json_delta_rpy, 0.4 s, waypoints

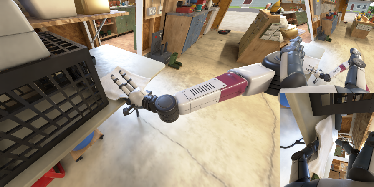R 675 31 798, 70 65 -31, 22 22 95, 45, tips 0 -32 145, 23 103 129, 0 30 146, -23 102 130. L 477 -59 1360, 89 -41 -21, -42 -91 0, 126, tips 0 76 145, 23 -74 147, 0 -74 147, -23 -74 147. Head -7 46. Camera 346 -10 1127, 69 -9 -72, -12 -99 0

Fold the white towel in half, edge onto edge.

{"right": {"position": {"x": -16.3, "y": 13.7, "z": -1.5}, "thumb": {"thumb_x": 0.0, "thumb_y": 0.1, "thumb_z": 0.1}, "index": {"index_x": 0.0, "index_y": 0.1, "index_z": 0.3}, "middle": {"middle_x": 0.0, "middle_y": -0.1, "middle_z": 0.1}, "ring": {"ring_x": 0.0, "ring_y": 1.5, "ring_z": -1.0}}, "left": {"position": {"x": 0.0, "y": 0.1, "z": 0.0}, "rotation": {"roll": -0.1, "pitch": 0.0, "yaw": -0.1}, "thumb": {"thumb_x": 0.0, "thumb_y": 0.1, "thumb_z": 0.0}, "index": {"index_x": 0.0, "index_y": -0.1, "index_z": 0.0}, "middle": {"middle_x": 0.0, "middle_y": -0.1, "middle_z": 0.0}, "ring": {"ring_x": 0.0, "ring_y": -0.1, "ring_z": 0.0}}, "head": {"pan": 0.1, "tilt": 0.0}}
